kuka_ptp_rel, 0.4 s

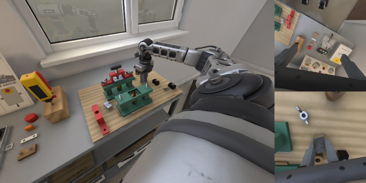R joints 44 75 -44 90 -101 91 11, 411 -472 39, 0 0 -100, -1 -100 0, 25. L joints 160 8 -146 50 -19 115 -157, 405 161 505, 0 0 -100, 0 100 0, 110. Torso joints 388. Base. Head -48 44. Camera 95 -61 425, 49 -53 -69, -74 -67 0

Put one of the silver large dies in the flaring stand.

R: PTP_REL {A1 1.44, A2 -0.87, A3 0.27, A4 -1.56, A5 -0.42, A6 1.49, A7 -0.98}
R: GRIP(0.0)
L: PTP_REL {A1 0.05, A2 0.08, A3 -0.01, A4 0.10, A5 -0.01, A6 -0.04, A7 -0.02}
